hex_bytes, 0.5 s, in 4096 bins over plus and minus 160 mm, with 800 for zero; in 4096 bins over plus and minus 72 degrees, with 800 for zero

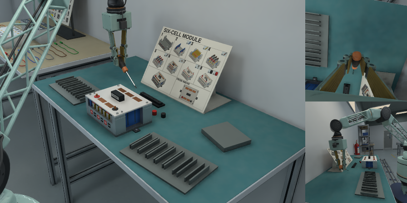R -165 563 1524, 2 100 -3, 77 1 63, 29. Camera 668, 0 46 89, 100 0 0

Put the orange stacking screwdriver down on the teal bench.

938801AAC80480F7FFEB4
